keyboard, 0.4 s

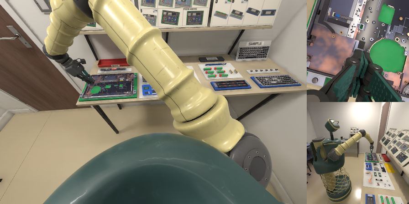R -446 495 547, 33 94 5, 9 2 -100, 0. Base. Head -27 54. Camera 540, 0 81 59, 100 0 0

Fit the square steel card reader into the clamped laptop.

> f6
